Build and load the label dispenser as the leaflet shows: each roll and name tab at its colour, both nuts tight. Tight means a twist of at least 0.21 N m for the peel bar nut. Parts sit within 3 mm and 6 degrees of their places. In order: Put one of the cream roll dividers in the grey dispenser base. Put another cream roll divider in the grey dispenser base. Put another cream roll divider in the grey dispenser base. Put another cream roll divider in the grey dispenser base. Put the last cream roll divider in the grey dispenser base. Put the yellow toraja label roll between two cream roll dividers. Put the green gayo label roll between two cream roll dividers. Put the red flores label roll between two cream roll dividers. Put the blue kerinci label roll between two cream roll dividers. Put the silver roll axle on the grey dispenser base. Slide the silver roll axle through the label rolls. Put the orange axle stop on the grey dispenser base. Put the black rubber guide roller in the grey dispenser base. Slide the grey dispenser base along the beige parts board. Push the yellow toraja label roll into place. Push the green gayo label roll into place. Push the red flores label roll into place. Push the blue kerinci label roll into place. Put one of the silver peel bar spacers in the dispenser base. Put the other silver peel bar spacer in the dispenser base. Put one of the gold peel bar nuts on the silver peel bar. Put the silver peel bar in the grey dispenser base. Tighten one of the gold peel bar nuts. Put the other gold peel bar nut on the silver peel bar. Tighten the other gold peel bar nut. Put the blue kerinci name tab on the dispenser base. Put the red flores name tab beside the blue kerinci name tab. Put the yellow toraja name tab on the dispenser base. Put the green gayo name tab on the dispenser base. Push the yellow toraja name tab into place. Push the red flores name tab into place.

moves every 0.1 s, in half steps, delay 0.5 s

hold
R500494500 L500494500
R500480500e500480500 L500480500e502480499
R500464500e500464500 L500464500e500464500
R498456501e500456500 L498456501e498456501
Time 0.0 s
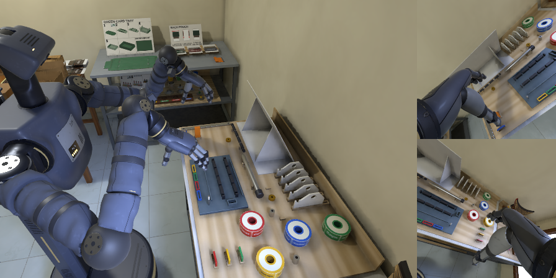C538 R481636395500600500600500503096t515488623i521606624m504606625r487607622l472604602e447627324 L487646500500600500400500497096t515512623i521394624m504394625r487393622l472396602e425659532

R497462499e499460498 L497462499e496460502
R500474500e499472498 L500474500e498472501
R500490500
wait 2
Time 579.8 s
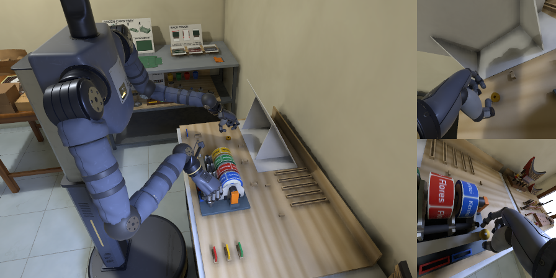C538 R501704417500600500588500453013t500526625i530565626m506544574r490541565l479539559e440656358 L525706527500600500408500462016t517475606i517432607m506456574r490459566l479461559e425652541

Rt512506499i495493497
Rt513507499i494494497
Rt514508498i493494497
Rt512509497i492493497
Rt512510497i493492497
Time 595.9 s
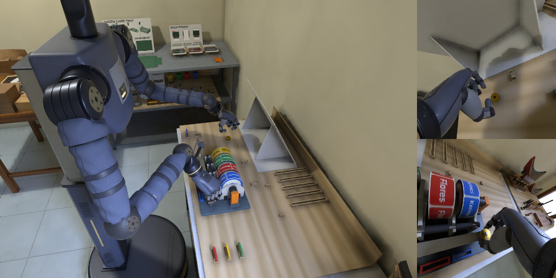C538 R501705418500600500588500453012t515527624i515564625m507545563r490543556l478542551e440656358 L525706527500600500408499462016t517475606i517432607m506456574r490459566l479461559e425652541

R501500502500532500500t503508498i501491498r500500501
R501500502500530500500t503507498i500493498r500500501
R501500502500530500500t505509498i500492498
R502498504499532498500t507510498i501491498m500500499r500500499
R501498502499532498500t508512498i501490498r500501499l500501499
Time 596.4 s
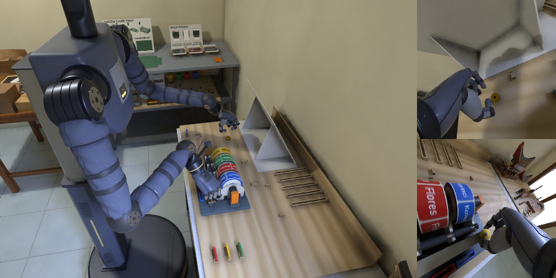C538 R501704418500600500575500434012t514528624i516565625m507545563r490542556l478542551e439659366 L526707527500600500408499462016t517475606i517432607m506456574r490459566l479461559e425652541

R501498502500532500500t510513497i502488497
R502500504500526500500t511514497i502487496r500501499
R503500503m500500499
Rt514514497
Ri501488496
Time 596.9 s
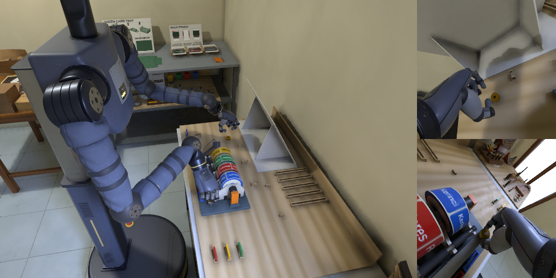C538 R501705418500600500553500415012t510528624i515565625m507545564r490542558l479541552e438661375 L525706527500600500408500462016t517475606i517432607m506456574r490459566l479461559e425652541

hold
R500500500500500500500t507507499i500494499
Rt499500500i500500501
Rt499498500i500501500
R503500503t499497500i501503500
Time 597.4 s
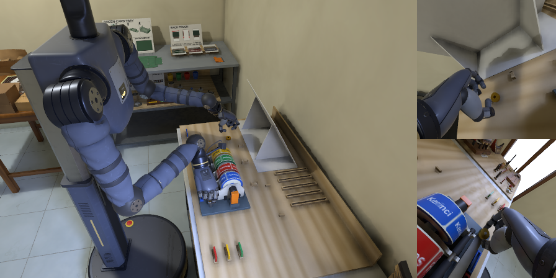C538 R501705417500600500538500408011t508528624i516564625m507545563r490543556l478542551e438662381 L525706527500600500408500462016t517475606i517432607m506456574r490459566l479461559e425652541

Rt500496500i501503500
Rt500495500i500504500
Ri500502500
Rt501498500m500499502r500499502l500499501
Rt504500500i499500499m500499506r500498503l500498503
Rt505501500m500498507r500497505l501498506
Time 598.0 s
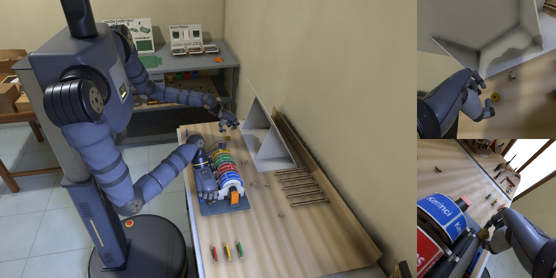C538 R501705417499600500538500407014t508526624i516566626m507545563r490543556l478542551e438662381 L525706527500600500408499462016t517475606i517432607m506456574r490459566l479461559e425652541

Rt506501500i499501500m499500506r500497504
Rm499500504
Rt506501500r500500502
Rt507502501l500500501
hold
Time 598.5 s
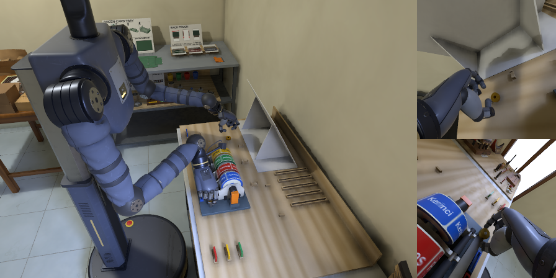C538 R501705417500600500538500408019t509522624i516569626m507544565r490542558l478541552e438662381 L525706527500600500408499462016t517475606i517432607m506456574r490459566l479461559e425652541

Rt508502501r500501501
Rt508502500
Rt508502500
Rt509502500
hold
Rt510502500
hold
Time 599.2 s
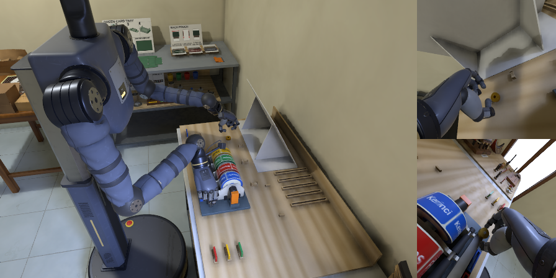C538 R500704417499600500538500408019t511522625i515571626m506543572r490540563l479540558e438662380 L525706527500600500408500462016t517475606i517432607m506456574r490459566l479461559e425652541

R504498500
Rt510502500
R506498500t510502499
hold
Rt510503499
hold
R505498502501488497500t511504500
R506498504501464497500
R504498505502446499500
R499500498500518500500
hold
Rt505505499
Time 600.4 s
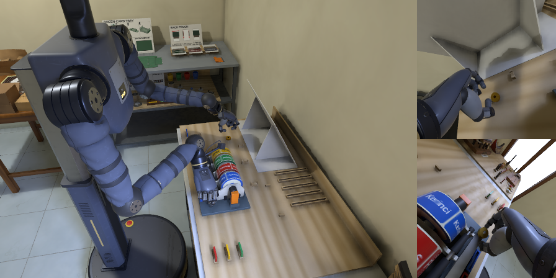C538 R500705417499600499540500408020t513522624i515571626m506543572r490541564l479540558e438662380 L525706527500600500408500462016t517475606i517432607m506456574r490459566l479461559e425652541

hold
Rt505503500
R506500500500510500500e509498507
R506500500500526500500t505503500e503502529
R507500501499538498500e481506564
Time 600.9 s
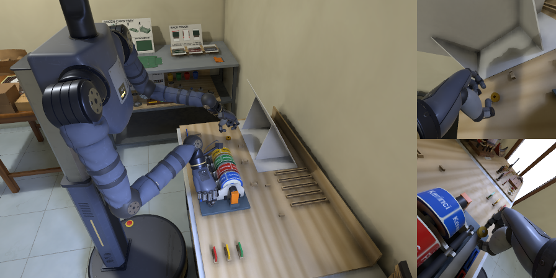C538 R499704417499600499543500410019t516523624i515571626m506543572r490541564l479540558e436662379 L525706527500600500408500462016t517475606i517432607m506456574r490459566l479461559e425652541

R505500502499540498500t506504499e468506585
R504500500499540498500e471500588
R506500500499540498500t510503500e483496580
R508500499499530498500t512503500
Re500496526
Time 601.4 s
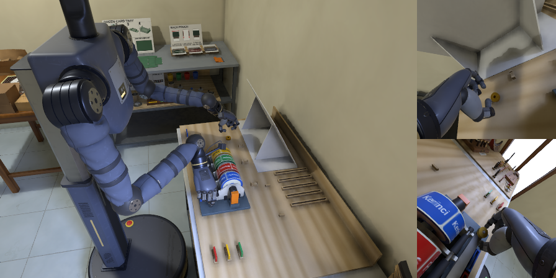C538 R499705417498600500533500405020t513522625i515571626m506543572r490541564l479540558e437662382 L525706527500600500408500462016t517475606i517432607m506456574r490459566l479461559e425652541

Rt515502500
Rt516502500
Rt517502500
Rt510505501i500494500m500501503r500500502l500499502
R506498500t508505501
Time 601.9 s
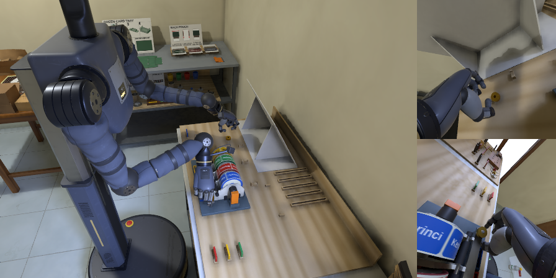C538 R499705417498600500504500400018t508524624i515571626m506543572r490541564l479540558e431663400 L525706527500600500408500462016t517475606i517432607m506456574r490459566l479461559e425652541

Rt507505501i500494500
R504500498t507507500i500494500
R504500498500500500500t507507500i500494500
R502500499t507507500i501493500
R502500499t506506500i500499499
Rt506506500
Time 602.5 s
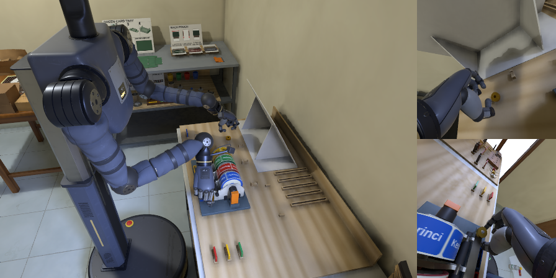C538 R499705417498600500504500400015t508525624i515567626m506544574r490540565l478539559e430662402 L525706527500600500408500462016t517475606i517432607m506456574r490459566l479461559e425652541

Rt505506500
R500500500t505504499i501493499m500499499
Rt506508497i502488497m500499497r500500498l501501498
Rt505512496i502484496r500500497
Ri502486495m500500497l501500497
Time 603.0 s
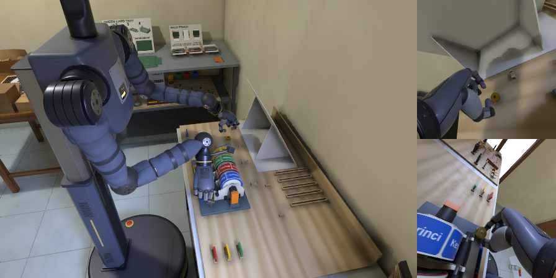C538 R498704417498600500504500400007t510531624i516562626m506544575r490540566l478539560e430662401 L525706527500600500408500462016t517475606i517432607m506456574r490459566l479461559e425652541

Rm500500497r500500497l500500497
R504500500t505509497i502489496m500500497r500500497
R503498501m500500497l500500498
Rm500500497r500500497l501501498
hold
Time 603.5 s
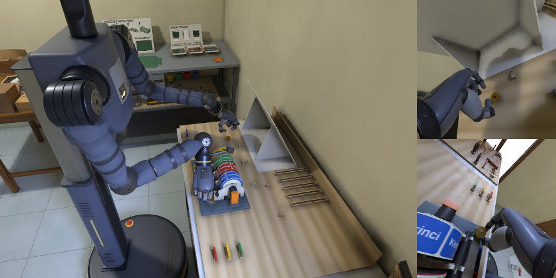C538 R498704417498600500504500400002t512534624i516559625m506543572r490541564l479540558e429662401 L525706527500600500408500462016t517475606i517432607m506456574r490459566l479461559e425652541

R505498502m500500497r500501497l500501498
R503498501m500500497l500500498
Rm500500497l500500498
R503498501m500501498r500501498l500501498
Rm500501498
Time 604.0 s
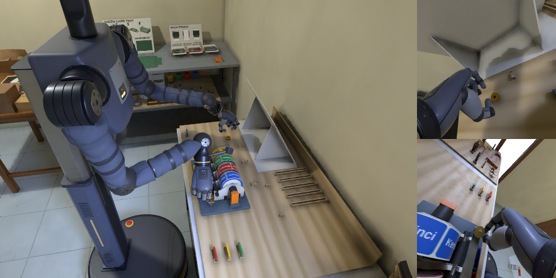C538 R497705417498600499503499400000t512542621i517553624m506544567r490540559l479540554e428663401 L525706527500600500408500462016t517475606i517432607m506456574r490459566l479461559e425652541

Rr499501499
R503498501i501494498r499501500
hold
hold
R500500500t502503500i501494498
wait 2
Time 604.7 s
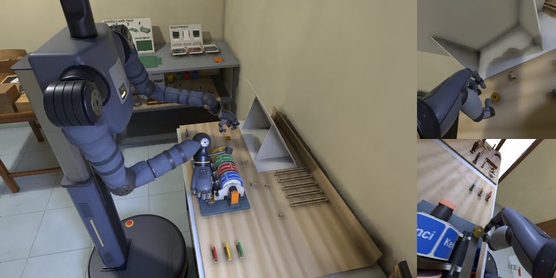C538 R497705416498600499503499400000t514543621i517551623m506545563r490542556l478542551e428663401 L525706527500600500408500462016t517475606i517432607m506456574r490459566l479461559e425652541

Rt502505499i501493498
hold
R500500500i501493497
Rt502502499i501496498m500500501l500500501
Rt502493501i500506500m500500502r500499504
Rt501483502i498517502m500499507r501497506l501498505
Rt501481502i498520502m500499510r500499505l501498507
Rt500483501r500500503
Rt500493501m500500505r500500502l500499504
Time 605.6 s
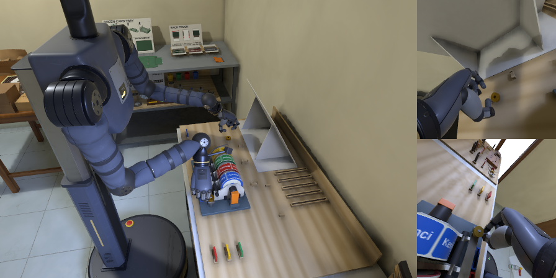C538 R496704416498600500503500400000t514543622i517550624m506545563r490543556l478542551e427663401 L525706527500600500408500462016t517475606i517432607m506456574r490459566l479461559e425652541

Rr500500502l500500502
Rt500501500r500500502l500500501
Rr500500502
hold
Rr500500501
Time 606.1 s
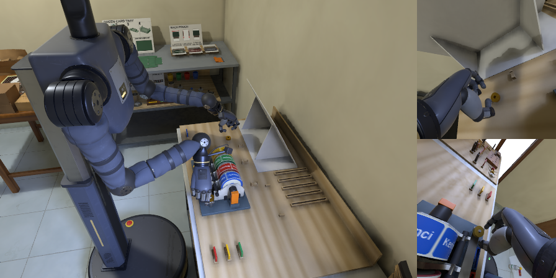C538 R496704416498600500503500400018t515523624i515570625m506544573r490541562l479539558e427663401 L525706527500600500408499462016t517475606i517432607m506456574r490459566l479461559e425652541

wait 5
R502500499500496500500
R505500502500476500500
R509500505500458500500
R509500507500450500500
R509500507500448500500
R507500506500448500500
R505500507500450500500
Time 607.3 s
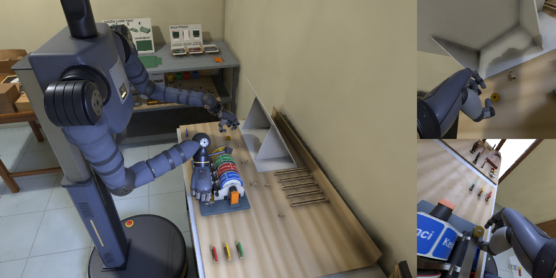C538 R496704416498600500504500400019t515523624i515571625m507544574r490541566l479539559e427663400 L525706527500600500408499462016t517475606i517432607m506456574r490459566l479461559e425652541

R504500505502450499500
R502500504502450499500i500498500
R501500502500450500500
R501500502500448500500i500496499
R503500501502448499500
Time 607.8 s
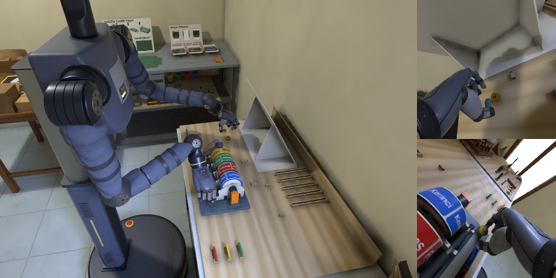C538 R499705418498600498547499412019t515523624i515571625m507544574r490541566l479539559e426664390 L525706527500600500408499462016t517475606i517432607m506456574r490459566l479461559e425652541

R501500502502450499500
R501500502500450500500i501495499
R500500500500450500500
R500498500502454499500i500496500
R500498500502472499500
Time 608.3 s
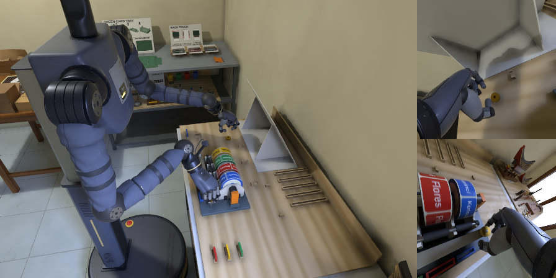C538 R500705418499600498582499442020t515523624i515573626m507544574r490541566l479539559e424663375 L525706527500600500408499462016t517475606i517432607m506456574r490459566l479461559e425652541

hold
R500500500
hold
R499500498
Ri501498500
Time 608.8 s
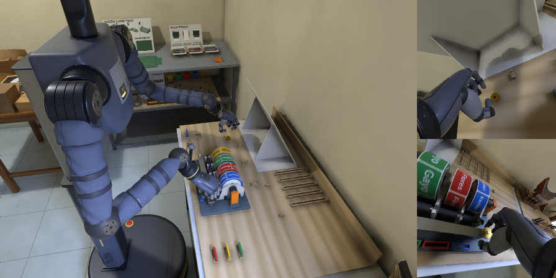C538 R500705419500600498599499485019t515523624i515570625m507544574r490541566l479539559e425659359 L525706527500600500408499462016t517475606i517432607m506456574r490459566l479461559e425652541

hold
hold
Rt500504500
Ri499499500
Rt500504500
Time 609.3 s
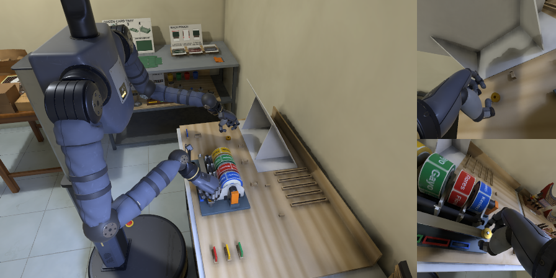C538 R500704419501600498599499489018t515523624i515570625m507544574r490541566l479539559e426658357 L525707527500600500408499462016t517475606i517432607m506456574r490459566l479461559e425652541

Rt500504500i500499500
hold
Rt500503500
Rt500503500
Rt500503500
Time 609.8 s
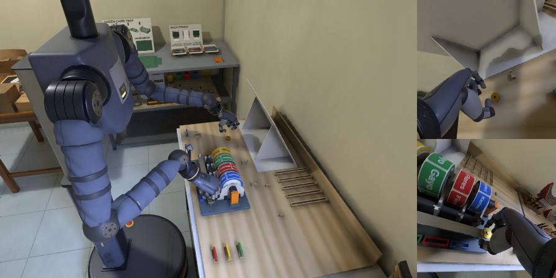C538 R500704419501600498599499489015t515526624i515570626m507544574r490541566l479539559e426658357 L525706527500600500408499462016t517475606i517432607m506456574r490459566l479461559e425652541

Rt500503500
Rt500501500i500496499
Rt501505498i501491498m500500498r500500499l500500499
Rt501510497i501486497m500500497r500500497l501500497
Rt501511496i502486496m500500497
Rm500500497r500500497
Rm500500497r500500497l500500498
Rm500500497l500500498
Rt501511497i501487497m500500497r500500497l500500498
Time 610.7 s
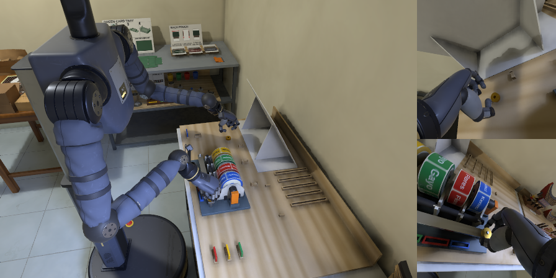C538 R500705419501600498599499489009t515532624i515569625m507544573r490541565l479539559e426658357 L525706527500600500408499462016t517475606i517432607m506456574r490459566l479461559e425652541

Rm500500497l500501498
Rm500500497r500501497l500501498
hold
Rm500500497r500501498l500501498
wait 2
Rm500501499r499501499l500501499
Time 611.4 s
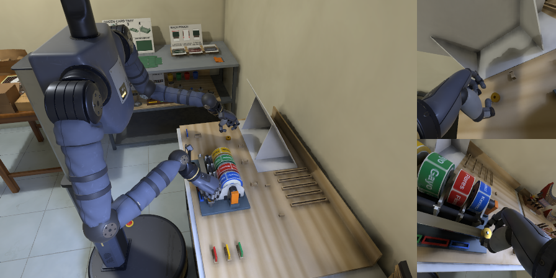C538 R500705419501600498599499489008t515532624i515568625m507544567r490540559l479540554e426658357 L526706527500600500408499462016t517475606i517432607m506456574r490459566l479461559e425652541

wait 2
R499500498500504500500
R499500498500522500500
R500500500500540500500
R500500500498548501500
R499500498498550501500
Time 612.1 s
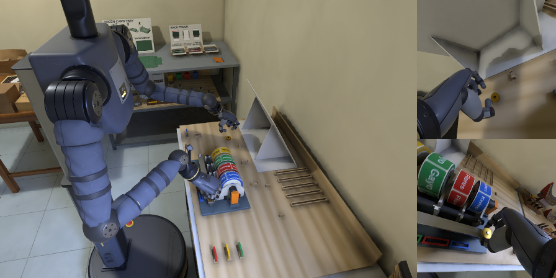C538 R500705419501600498599499489009t515532624i515568625m507544563r490542556l478542551e426658357 L525706527500600500408499462016t517475606i517432607m506456574r490459566l479461559e425652541

R499500498500552500500
R500500500500546500500t505512497r500501500
R500500500498528501500
hold
R497500497t506511497
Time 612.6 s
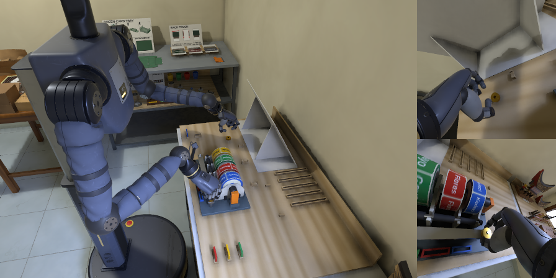C538 R500705419500600498594499466009t513532624i515568625m507545562r490542556l478542551e424661366 L525706527500600500408499462016t517475606i517432607m506456574r490459566l479461559e425652541

hold
Rt504508498i500491498e477502522
Rt501502500i500497500
Rt500499500i500501500
Rt500498500i500502500
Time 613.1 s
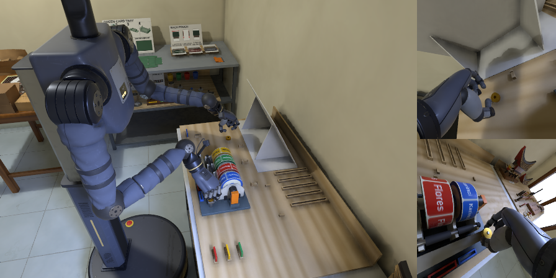C538 R501705419499600498579499439008t512532624i516568625m507545562r490543556l478542551e423664379 L526707527499600500408499462016t517475606i517432607m506456574r490459566l479461559e425652541

Rt500496500i500503500
hold
Rt500498500i500501500
hold
hold
